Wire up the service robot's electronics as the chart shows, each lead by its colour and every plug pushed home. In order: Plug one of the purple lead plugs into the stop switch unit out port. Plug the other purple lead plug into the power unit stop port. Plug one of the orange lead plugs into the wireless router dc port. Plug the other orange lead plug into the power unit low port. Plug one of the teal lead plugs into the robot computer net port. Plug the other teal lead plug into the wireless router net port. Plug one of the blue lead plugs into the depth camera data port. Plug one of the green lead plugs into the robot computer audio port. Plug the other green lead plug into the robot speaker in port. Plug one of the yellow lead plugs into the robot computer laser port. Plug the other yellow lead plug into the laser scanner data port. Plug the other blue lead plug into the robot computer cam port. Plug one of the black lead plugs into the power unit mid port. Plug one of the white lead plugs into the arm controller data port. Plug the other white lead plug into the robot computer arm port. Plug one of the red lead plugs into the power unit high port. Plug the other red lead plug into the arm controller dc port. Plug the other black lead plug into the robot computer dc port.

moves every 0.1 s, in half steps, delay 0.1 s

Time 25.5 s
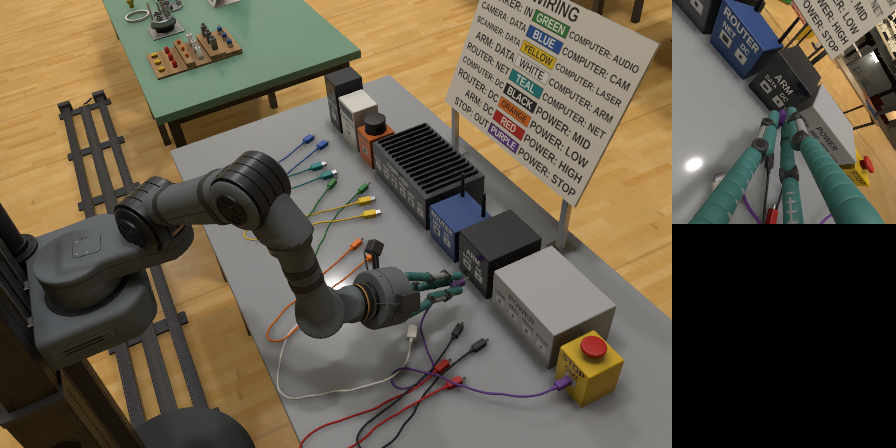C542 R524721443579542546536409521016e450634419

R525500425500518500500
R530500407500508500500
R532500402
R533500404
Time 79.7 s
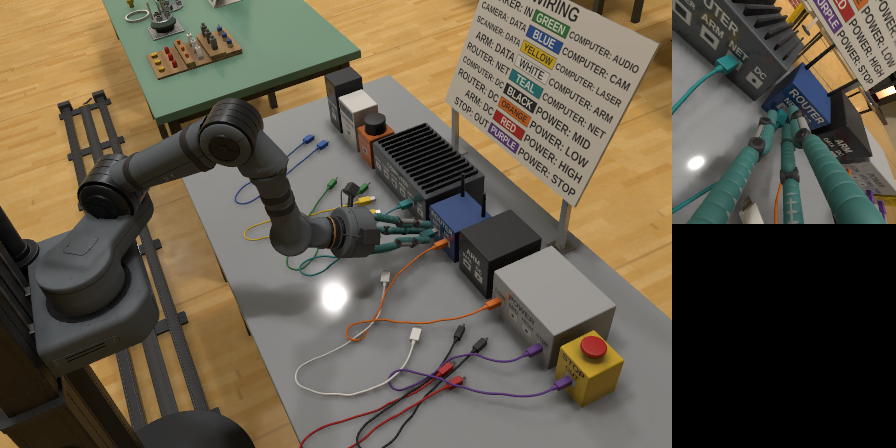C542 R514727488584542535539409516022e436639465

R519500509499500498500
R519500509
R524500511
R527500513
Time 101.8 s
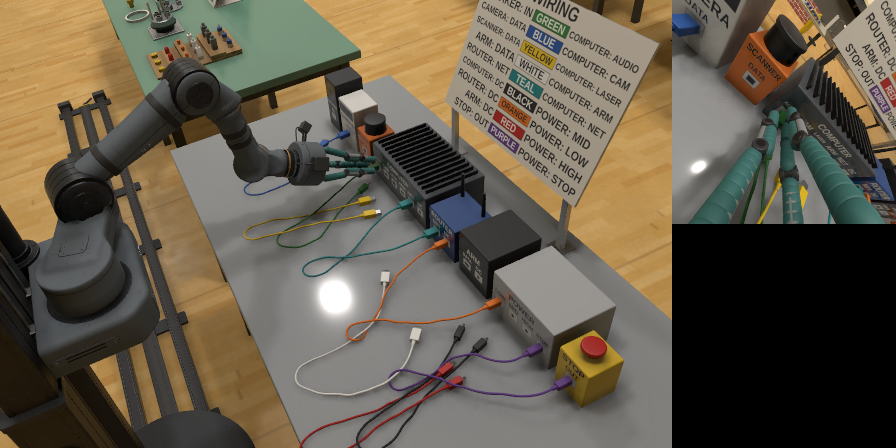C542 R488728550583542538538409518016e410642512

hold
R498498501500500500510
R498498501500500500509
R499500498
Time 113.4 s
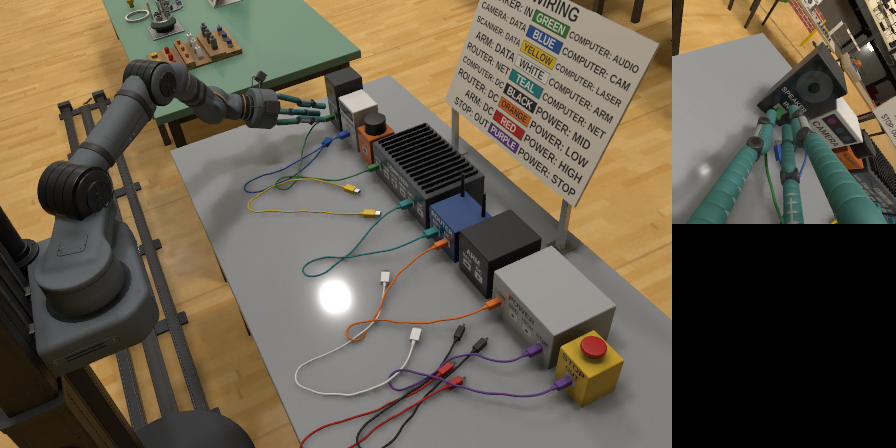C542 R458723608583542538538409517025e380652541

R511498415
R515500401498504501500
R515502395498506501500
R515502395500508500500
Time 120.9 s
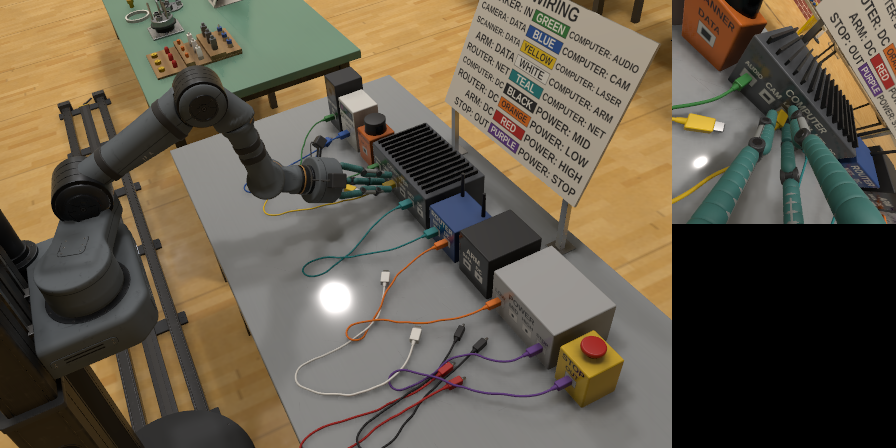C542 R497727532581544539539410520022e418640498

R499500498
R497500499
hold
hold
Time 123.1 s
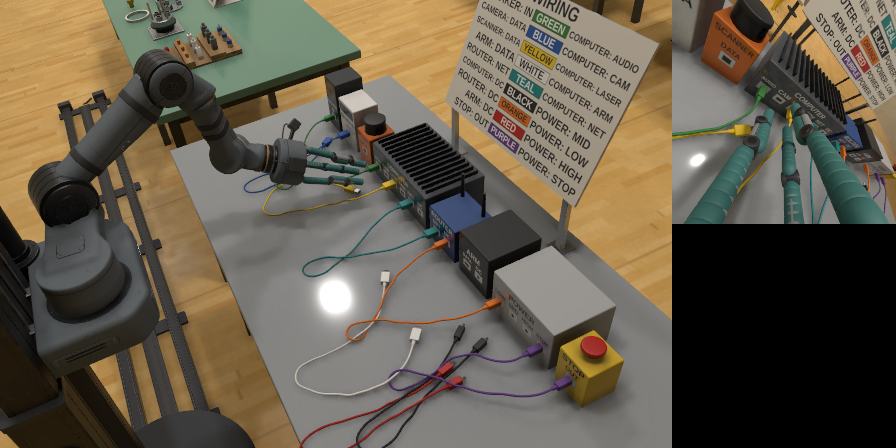C542 R481722538589542515542409507032e397637513

R463504522500540500500
R462508520500540500500
R464510520500540500500
R465512521500538500500
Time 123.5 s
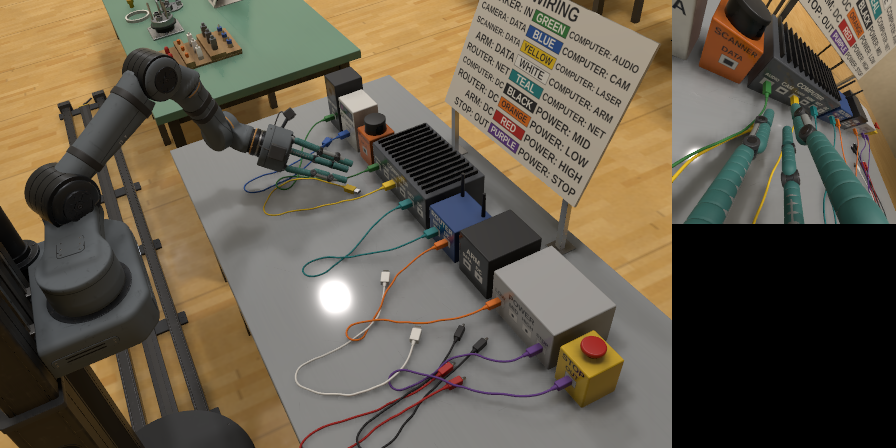C542 R473723542590543489542409495032e388641527

R460518525500538500500
R458522526500536500500
R461524523500526500500
R470522518500516500500
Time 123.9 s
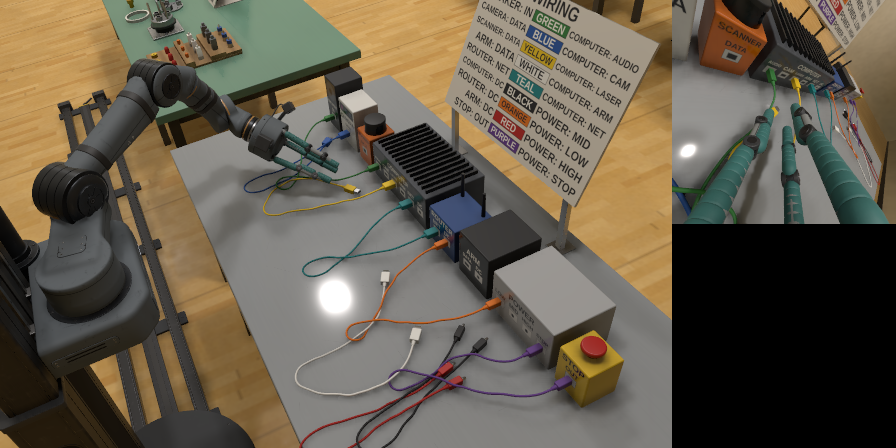C542 R465726548583542464539409484032e384653538

R482514510
hold
R500500500
hold
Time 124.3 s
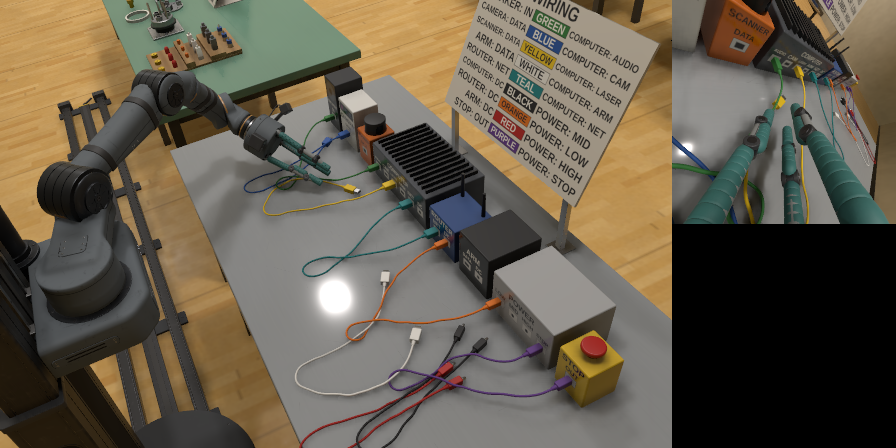C542 R461730550580542458538409481032e382659541

hold
R517500495500508500500
R534500487500516500500
R548502481500518500500
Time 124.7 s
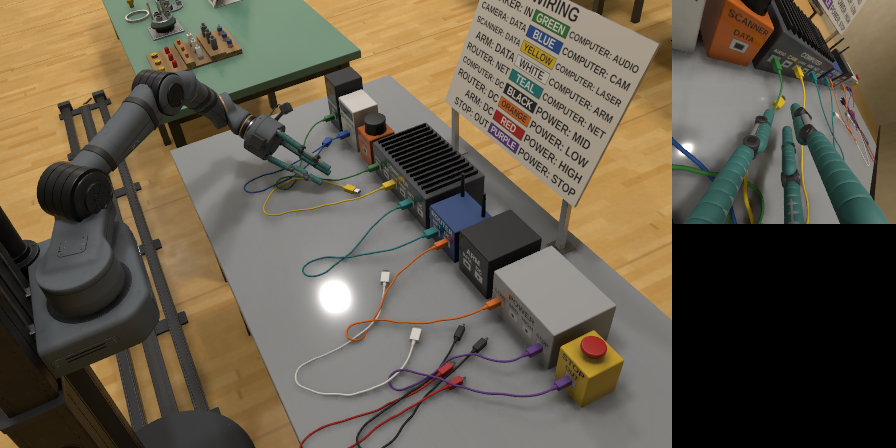C542 R462729550580542457537409480032e384660541

R553502481500516500500
R543510484500510500500
R531522490
R515528495
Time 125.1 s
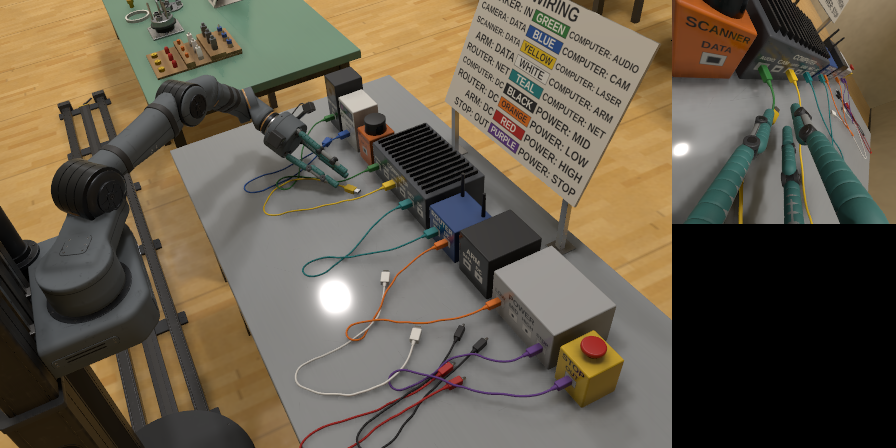C542 R472730546574543447535410476032e394668541

R506526500
R500520500
R497514497500500500478
R500502500502500499500
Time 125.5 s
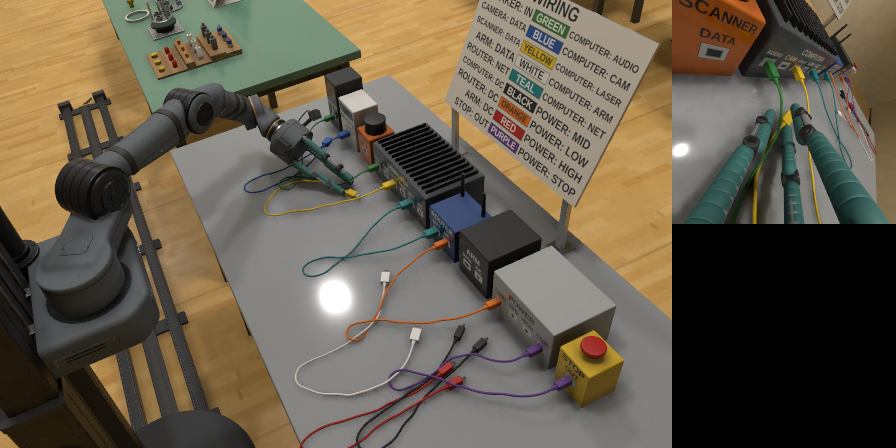C542 R474735545574542448535409476031e395672541

R502502499
hold
hold
hold
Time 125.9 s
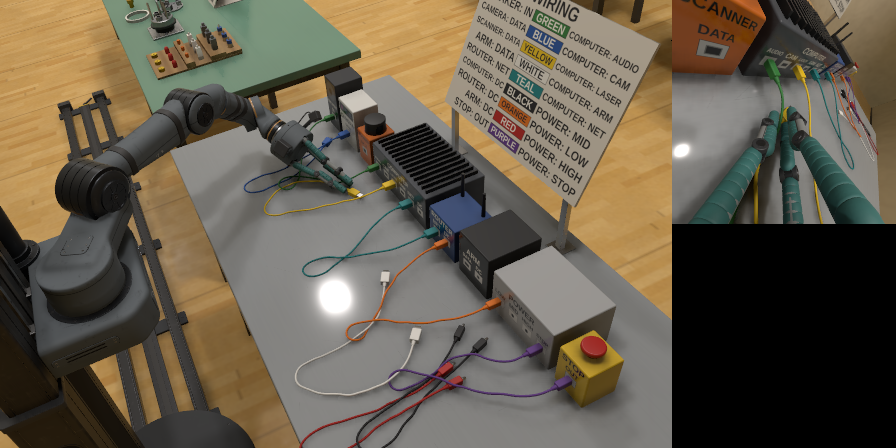C542 R474736545574542448534409475011e395672540

R500500500
hold
hold
R500500500500500500522
hold
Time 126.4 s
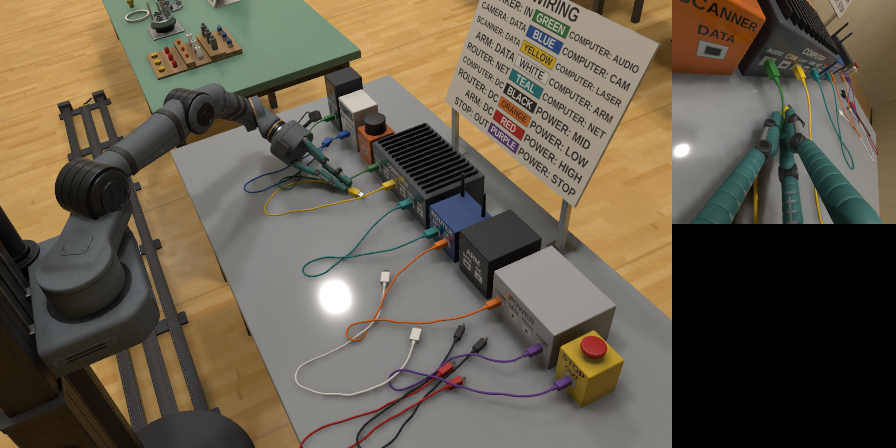C542 R474735545574542448534409475009e395672540

hold
hold
hold
hold
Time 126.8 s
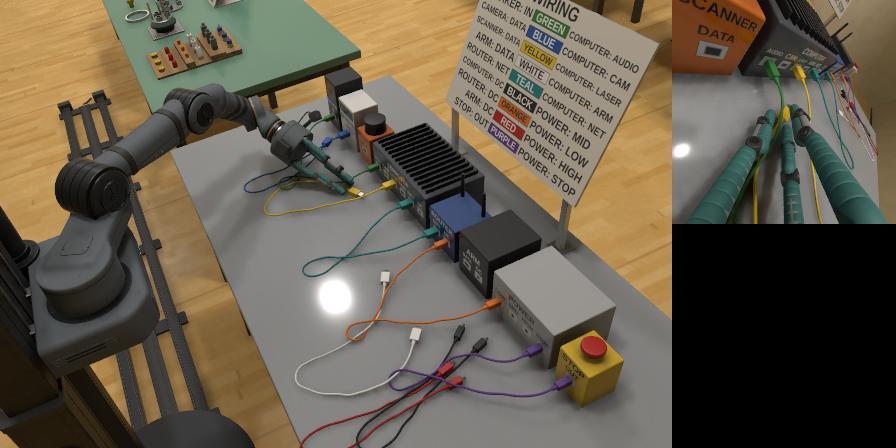C542 R474735545574542448534409475031e395672540

hold
hold
R500484500
R496468501
R488464508
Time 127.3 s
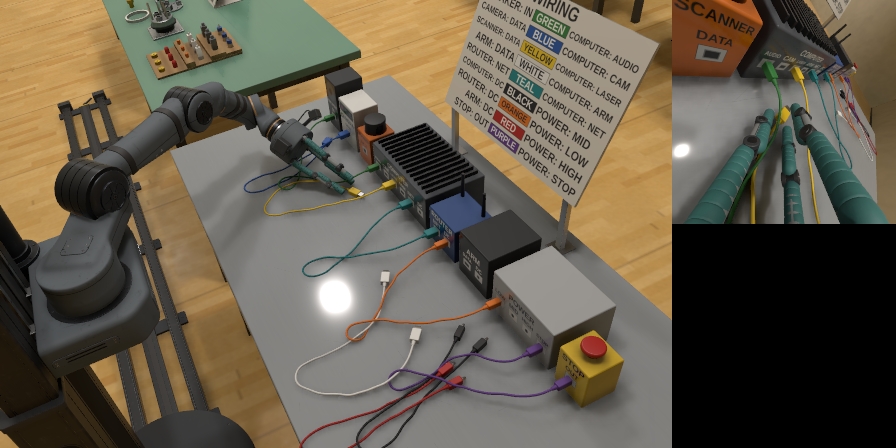C542 R474733545574542448534409475032e395671540

R476474516
R462488527
R454500533
R457504530
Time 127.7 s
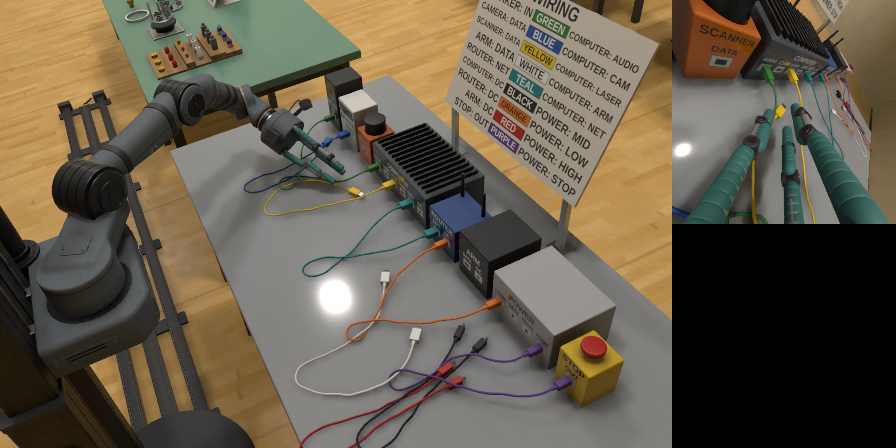C542 R468729549574543448535410475032e392667542

R469504522
R485502511
hold
R500500500
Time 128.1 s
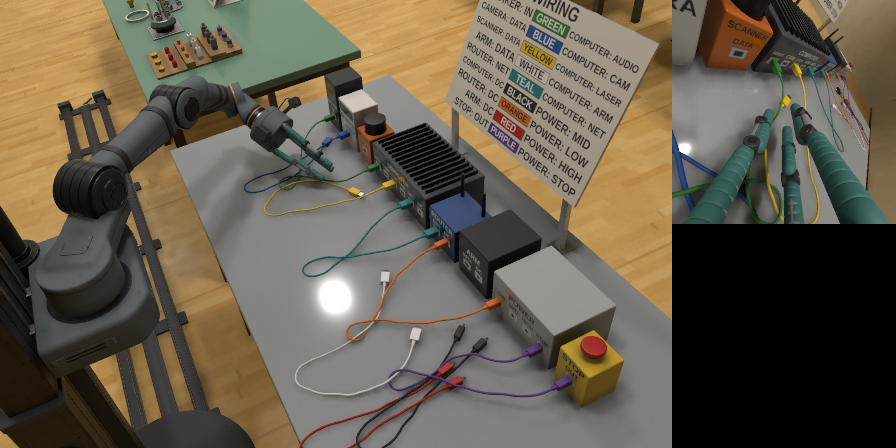C542 R462729553574542448534409475032e387670544

hold
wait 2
R515496487500502500500
R530494476500506500500
R545490463498512501500
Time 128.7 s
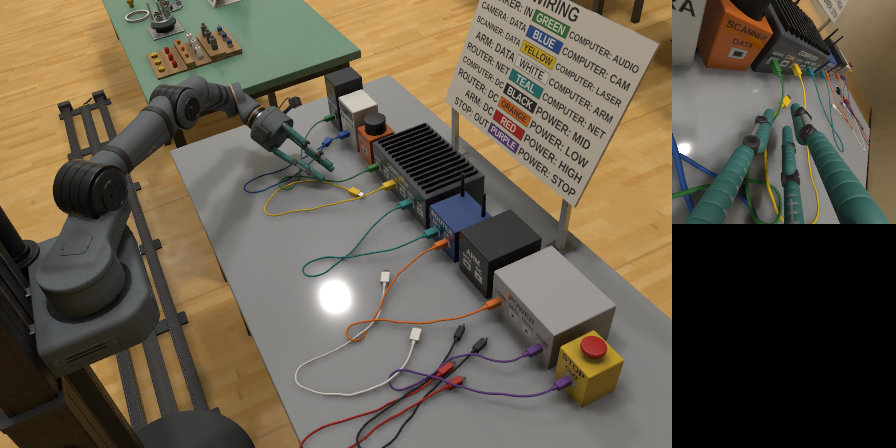C542 R463729553574542448534409475032e388670544

R554488458498514501500
R554490458500510500500
R545494463
R531506473500502500500
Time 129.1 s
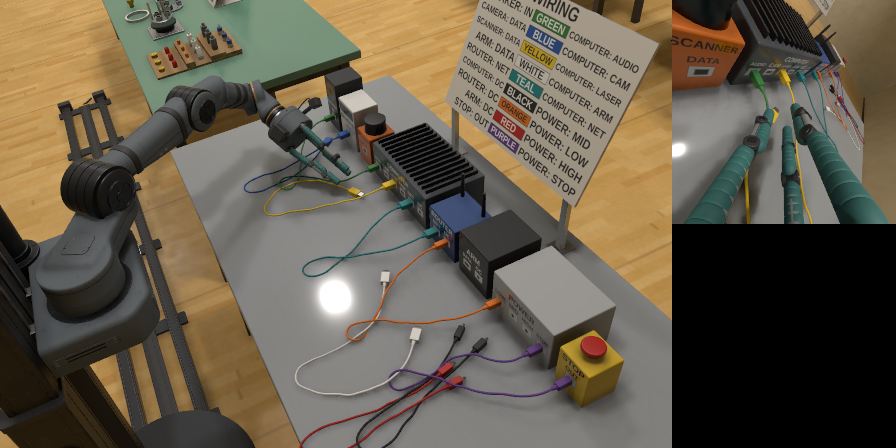C542 R474727544569542441532409473032e397671541

R519522486
R509528495
R502524499
R497522503
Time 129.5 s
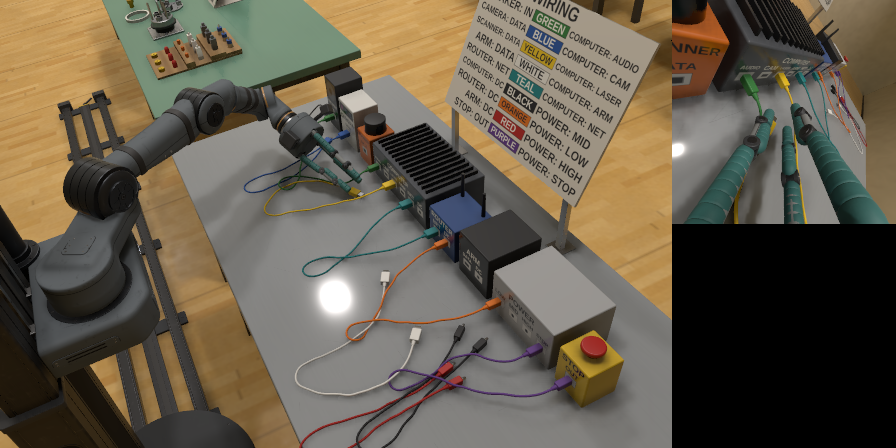C542 R479730540568542440532409473031e401672539

R495522506
R492520507
R490514509
hold
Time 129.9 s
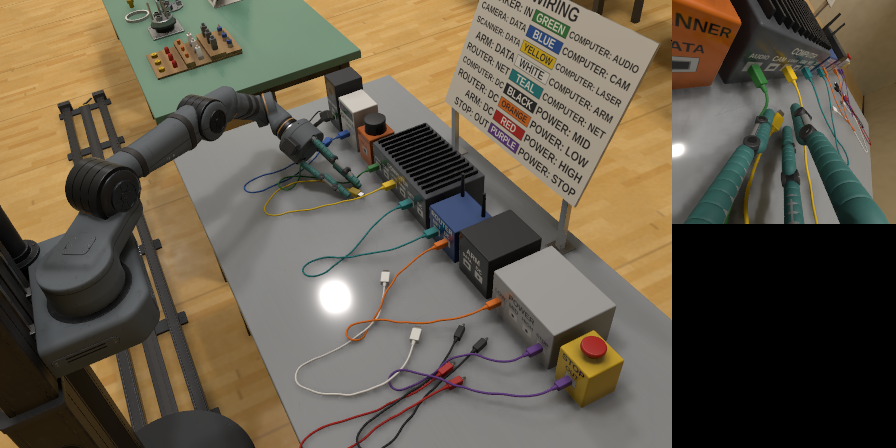C542 R478735541568542440532409473031e401677539

R499504503500500500478
R500504500
hold
R501500497501500502500
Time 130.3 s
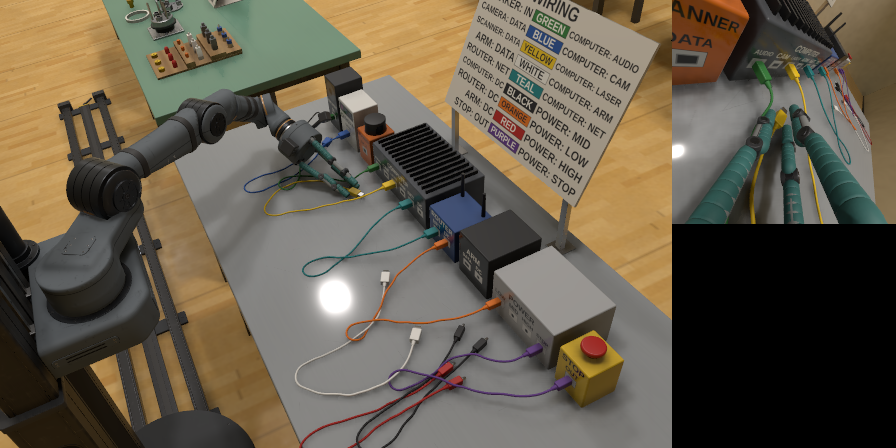C542 R477736542569542440531409473023e401679540

hold
hold
hold
hold
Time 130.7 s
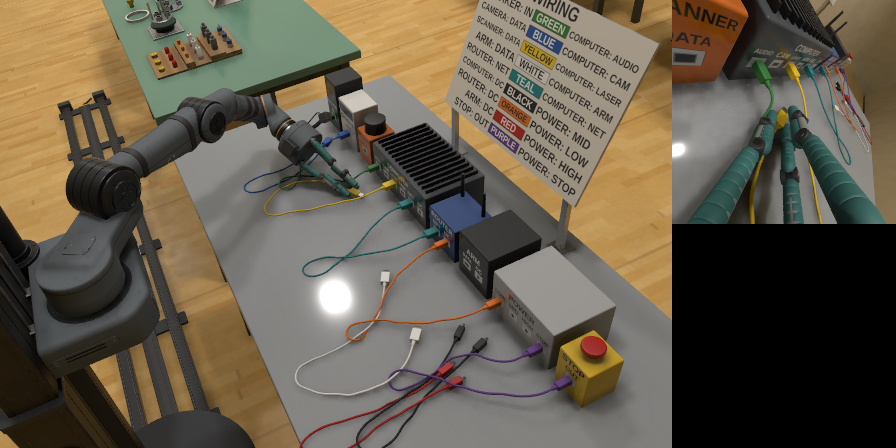C542 R477736542568542441532409473022e401678540

hold
R500484500500496500500
R501468502500490500500e481452500
R501466504500480500500
R501476502499470498500
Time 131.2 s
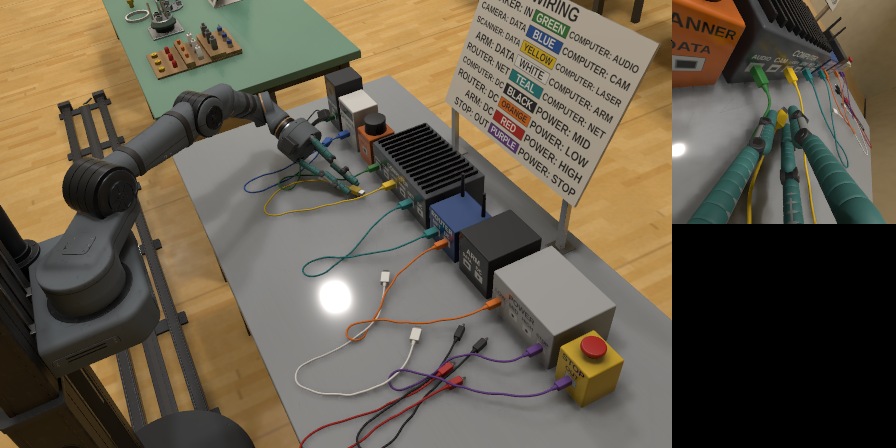C542 R477732542571542443533409474022e399672539

R503482503499464498500
R501484504500462500500
R501486504501462502500
R501488504501462502500
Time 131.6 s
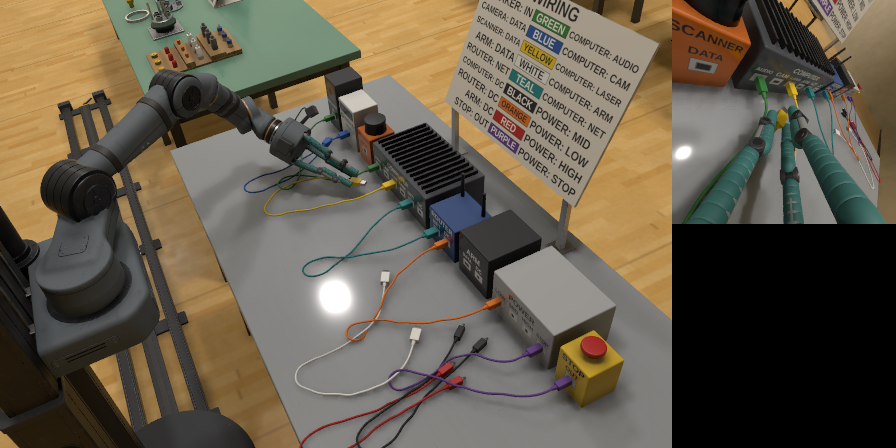C542 R478728543583541463538409483022e393656535

R502488506500464500500
R500488506500464500500
R499488509500462500500
R497488511500462500500
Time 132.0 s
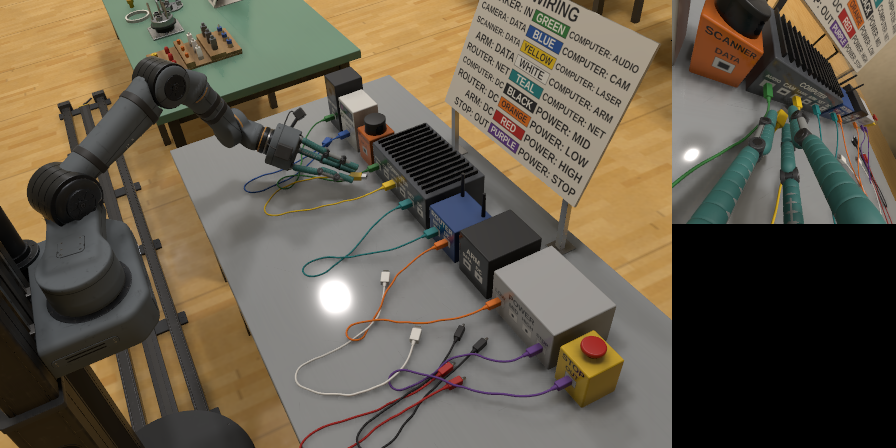C542 R478726544590542487542409494022e390646527

R496490514500462500500
R494492514500462500500
R493494517500462500500
R491496519500462500500
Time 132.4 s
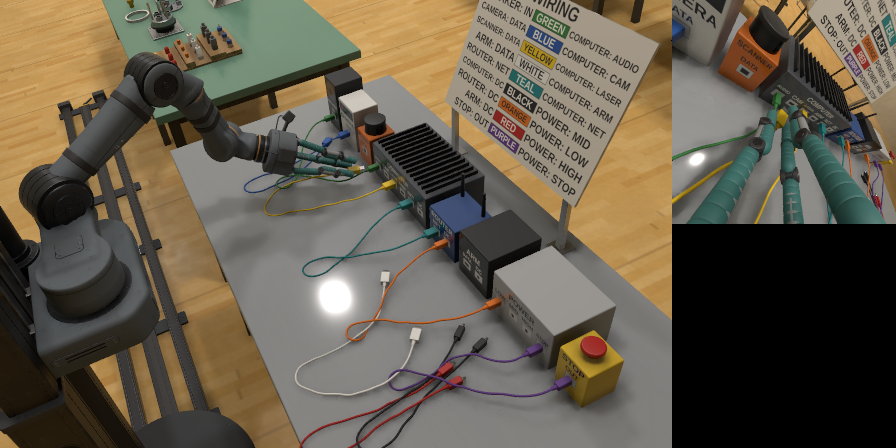C542 R477723546590542513541409506022e391640518

R486498528500466500500
R478500538500472500500
R474504550500484500500
R474512558
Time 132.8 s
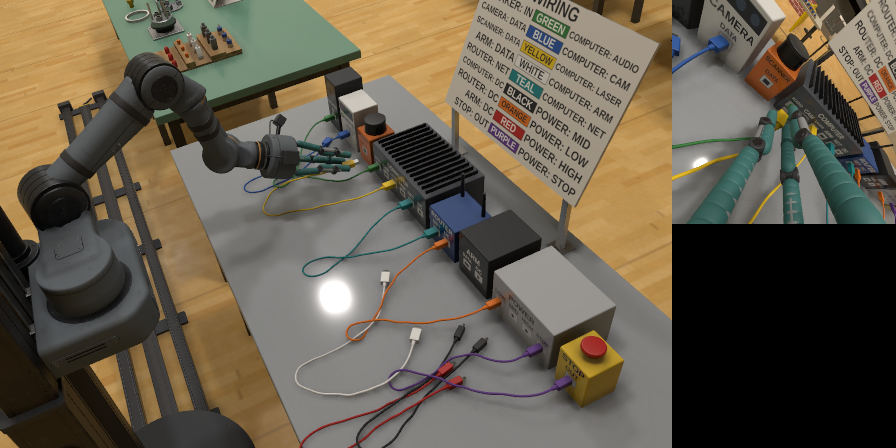C542 R473723552584542534539409516022e393638513

R488520554
R507524542
R523516526
R526504515
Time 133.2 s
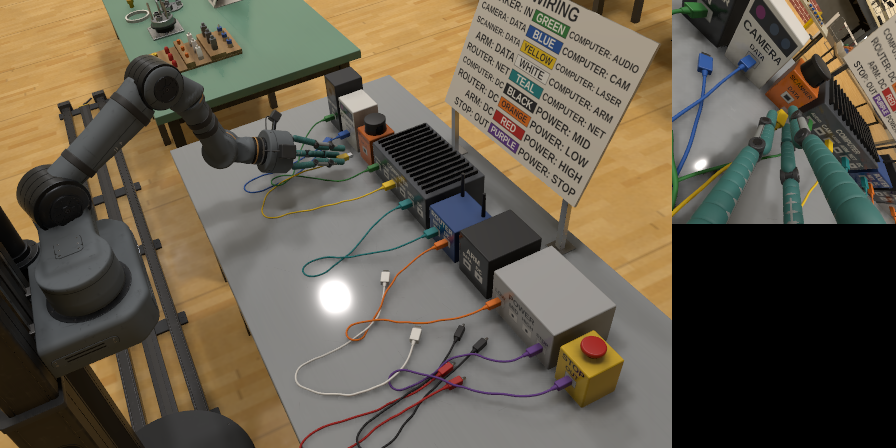C542 R471727563583542536539409517022e391642519

R514498506
hold
hold
R500500500
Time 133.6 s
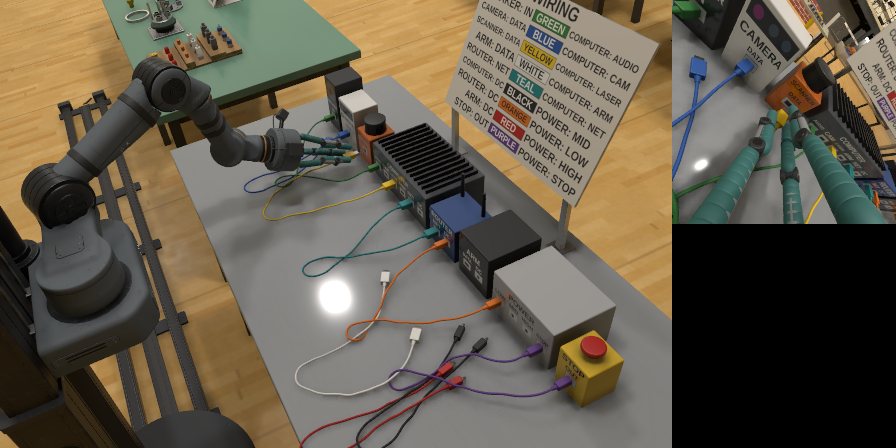C542 R474728565583542536539409517022e393643520

hold
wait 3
R509500503
R516500505499500498500
R519500507
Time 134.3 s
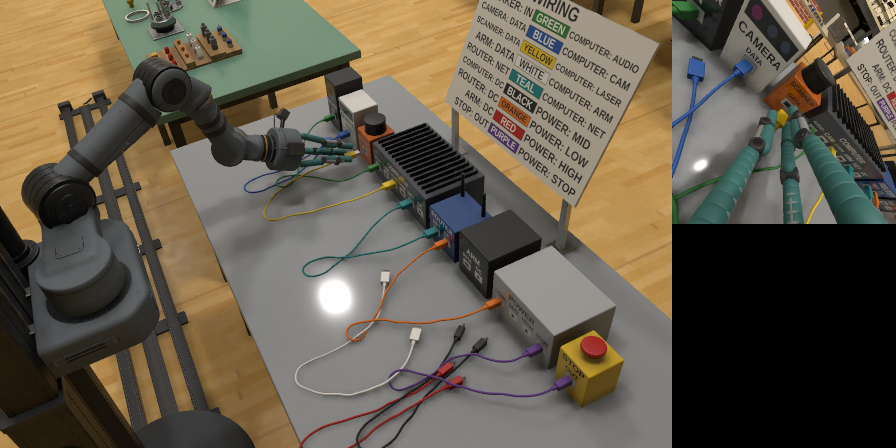C542 R475728565583542536538409517022e394644520

R518500509
R518500509
R518500509
R519500509
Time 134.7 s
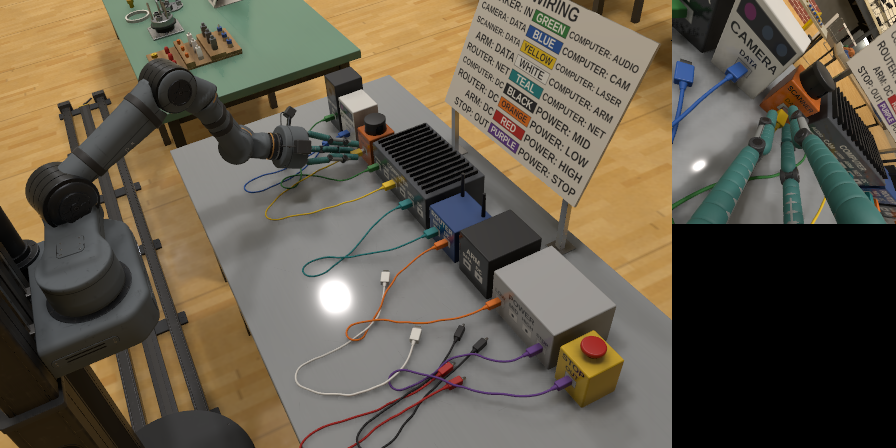C542 R479728567583542536538409518022e396645521

R522500510
R524500511
R529500514
R524500509
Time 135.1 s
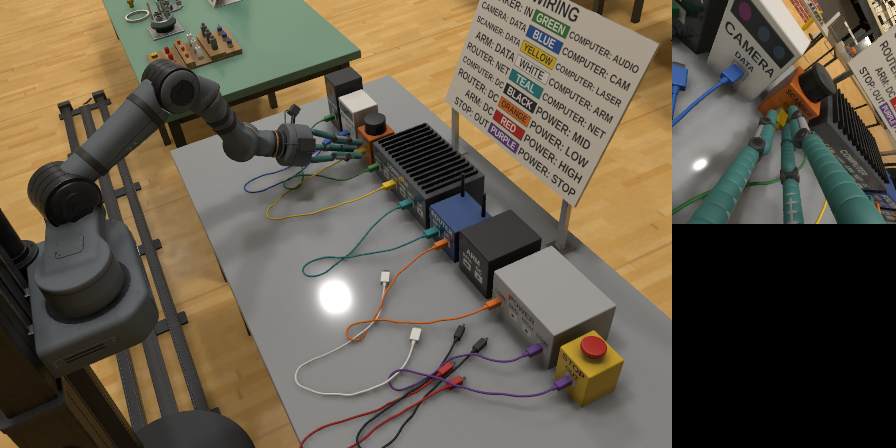C542 R481728568583543535539410518022e398646521

R520500510
R510500505
R500500500
R497500499
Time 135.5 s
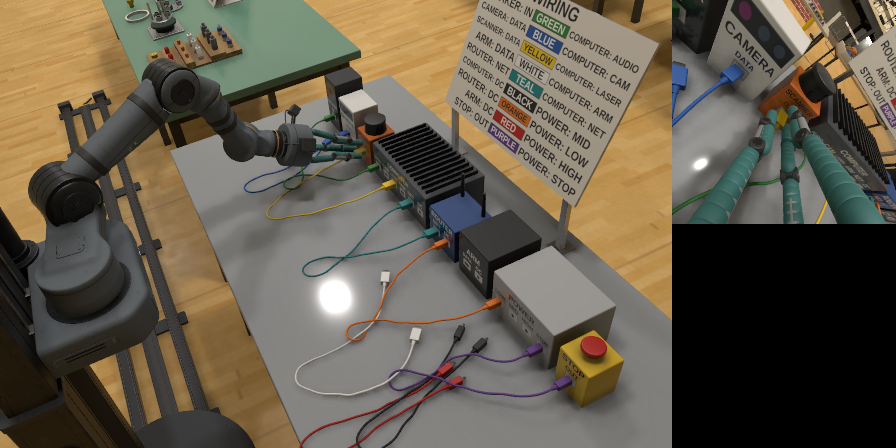C542 R481728568583543536539410518022e398645521

hold
hold
hold
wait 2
R499498498500500500510
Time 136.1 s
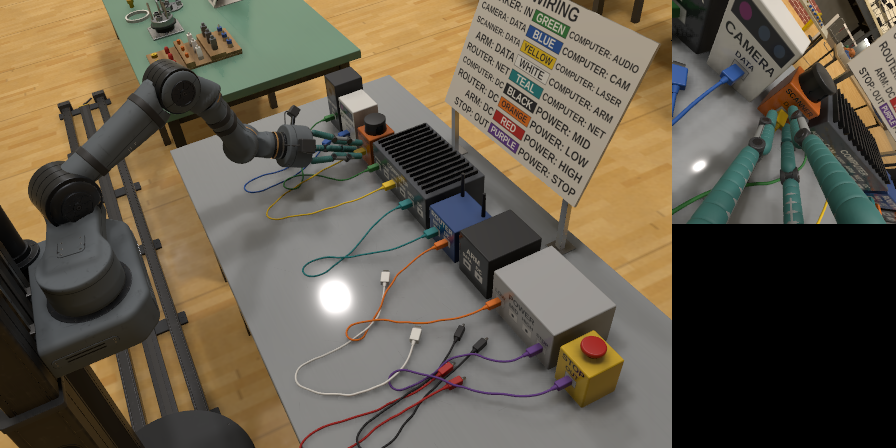C542 R481728568583542536538409518022e397646521

hold
hold
hold
R498498501
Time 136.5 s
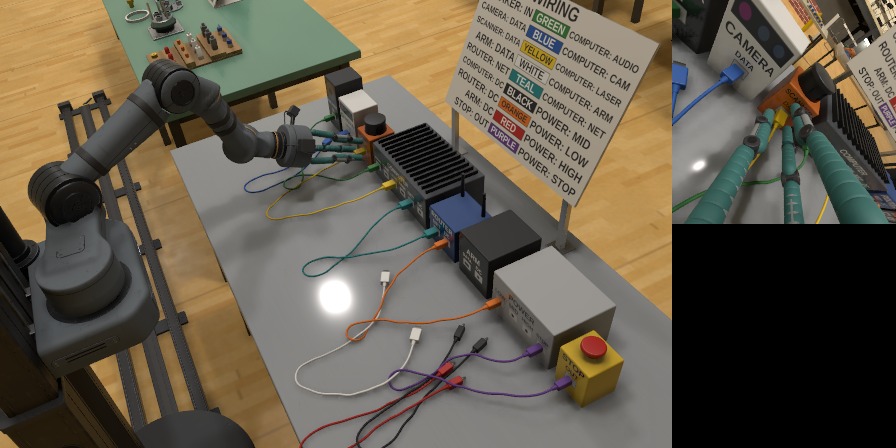C542 R481728567583542536538409518032e397645521

R491488497
R481478493
R470476499500494500500
R463482508500486500500
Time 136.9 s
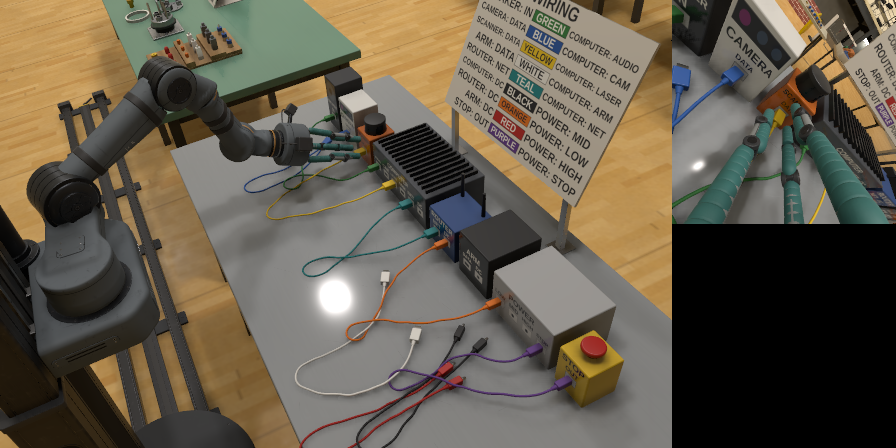C542 R479725567583542536538409518032e396643520

R463492516500478500500
R465498523500470500500
R470500524500466500500
R469502522501466502500
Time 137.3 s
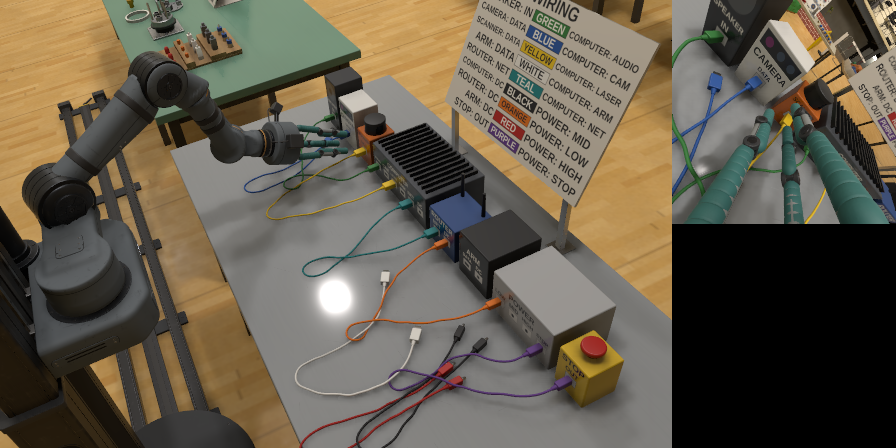C542 R471723570577542549534409523032e394639517

R471506520501466502500
R472508519501466502500
R471510520501464502500
R471512520500464500500e531508478
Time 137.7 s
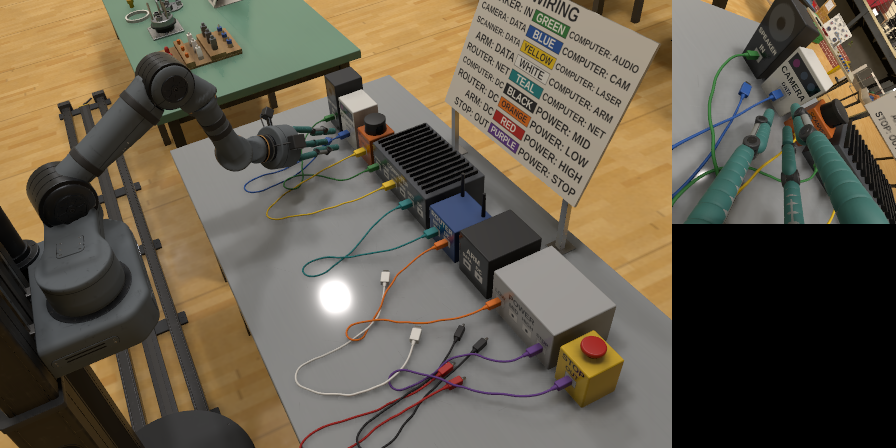C542 R464723574562542566528409531032e399638512

R469516520500466500500e535514485
R467520521501466502500e541516489
R472524517501474502500e527516494
R477518513500484500500
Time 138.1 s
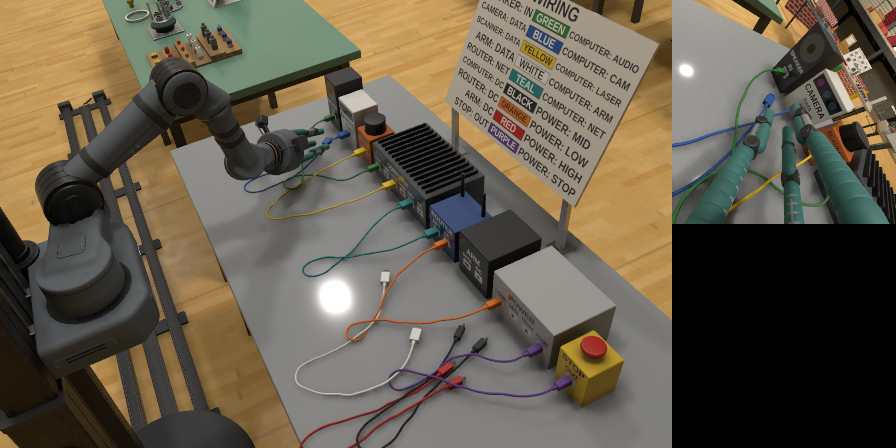C542 R457727578544542579520409537032e406640509

R484510509500492500500
R495506504
hold
hold
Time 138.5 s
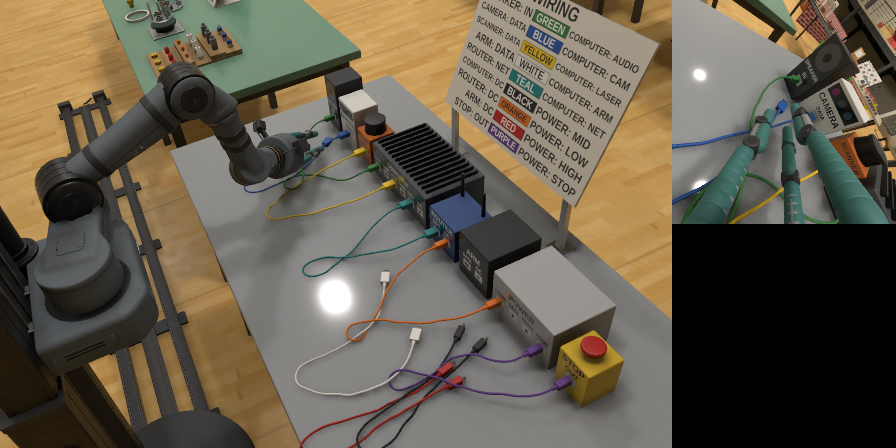C542 R454729581538543582517410539032e408643510

hold
hold
R507500517
R515500533502502499500
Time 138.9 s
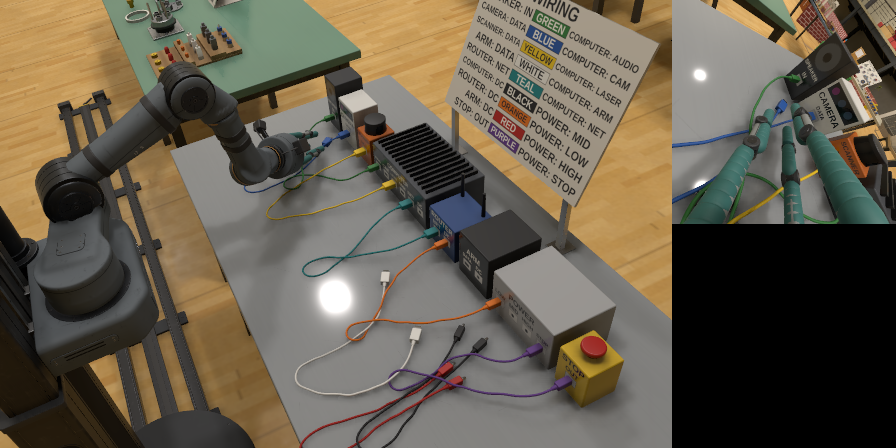C542 R454729580538543582518410539032e408643509

R520502544500504500500
R521504548500504500500
R519510540
R516522524
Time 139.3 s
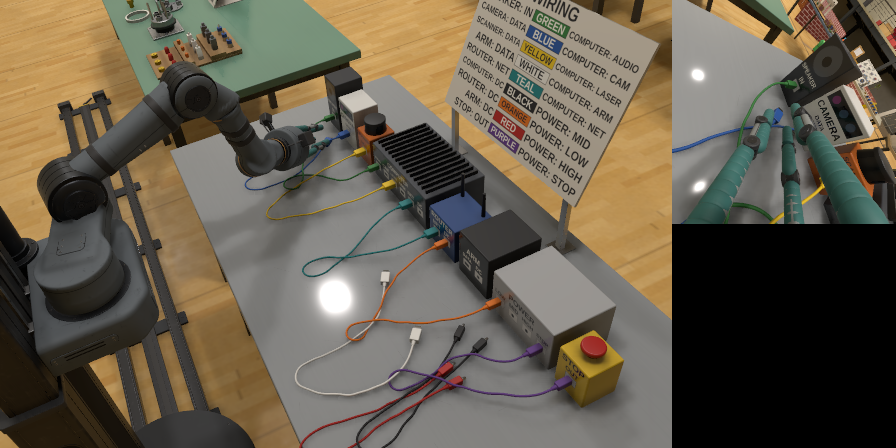C542 R457730589539542582518409538031e408645515

R509528514
R502530508
R499520504
R499510503501500502477
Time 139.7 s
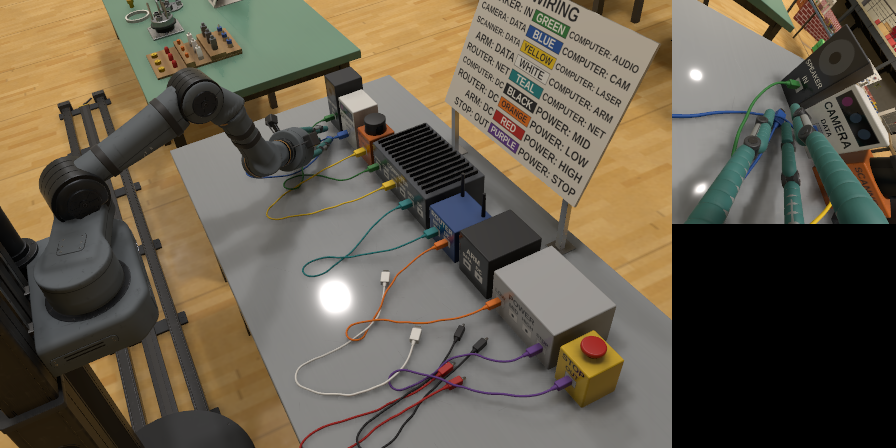C542 R460734592540542582518409538030e409651517

R501506502
hold
hold
hold
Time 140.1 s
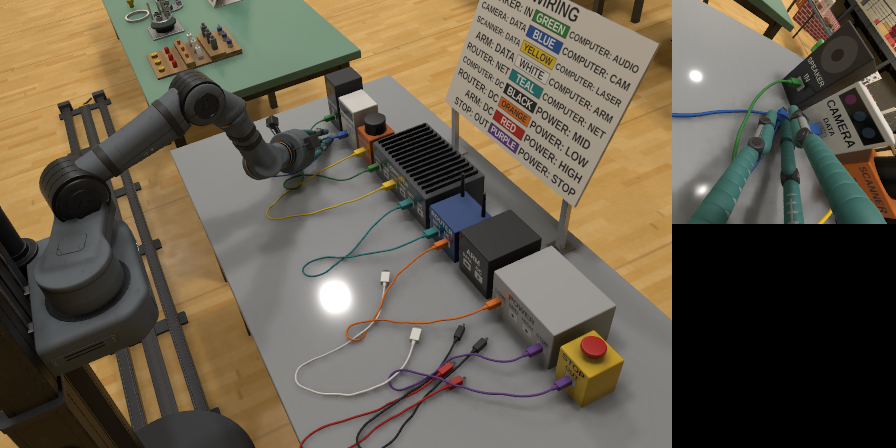C542 R460735592540542582519409537019e410651517

R499508503498500501500
hold
hold
R497504503
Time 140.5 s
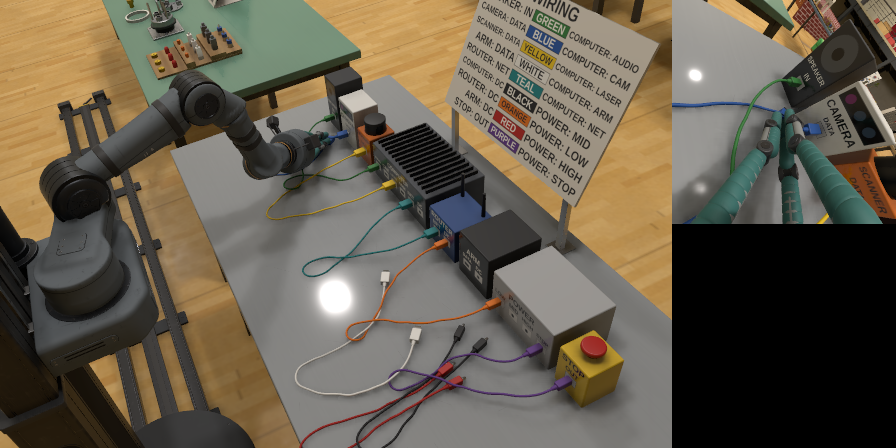C542 R460735592540542581519409537007e409651517

hold
hold
R500502500500500500500
hold
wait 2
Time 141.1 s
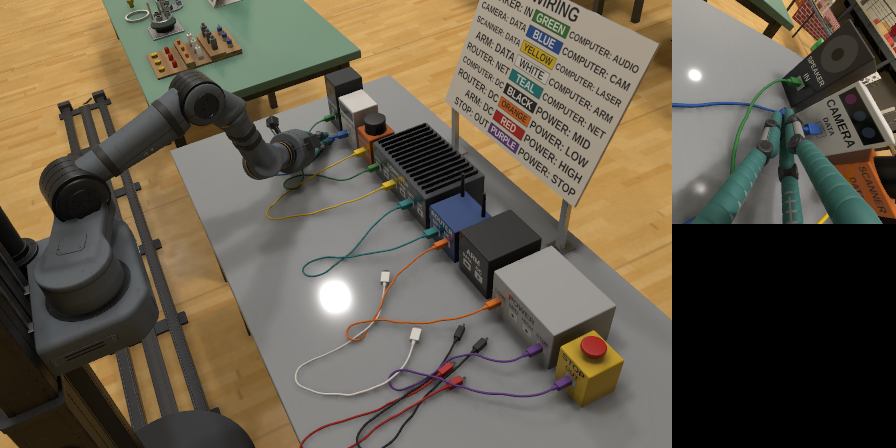C542 R460735592541542581518409537007e409651517

R500500500
hold
hold
hold
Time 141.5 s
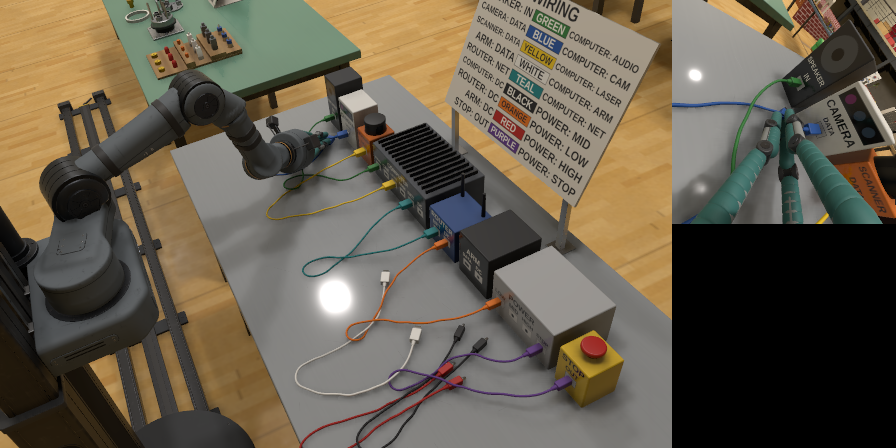C542 R460735592540542581519409537007e409651517

R503500501500500500523
hold
hold
hold
